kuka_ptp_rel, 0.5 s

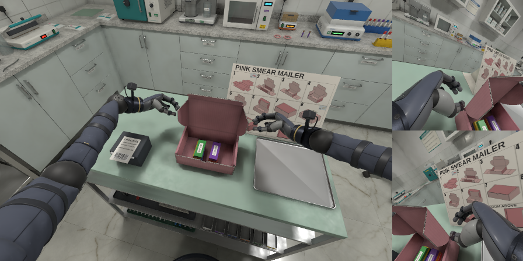R joints 59 65 -88 94 10 3 136, 595 -234 1013, 21 86 -47, 97 -25 -2, 22, tips 15 28 125, 23 65 125, 6 65 125, -10 40 66, -22 39 60. L joints 49 19 -31 49 98 -59 -3, 681 90 1011, -23 -85 -47, -97 25 2, 22, tips 15 -28 124, 23 -65 125, 6 -65 125, -10 -40 66, -21 -39 59. Torso joints 807. Base. Head 0 49. Camera 128 0 1516, 66 0 -75, 0 -100 0

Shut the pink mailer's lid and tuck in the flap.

R: PTP_REL {A1 0.23, A2 -5.56, A3 0.85, A4 1.07, A5 0.81, A6 -6.25, A7 -1.05}
L: PTP_REL {A1 -3.71, A2 -0.70, A3 -2.22, A4 9.22, A5 -4.33, A6 5.29, A7 7.67}
L: GRIP(21.8)
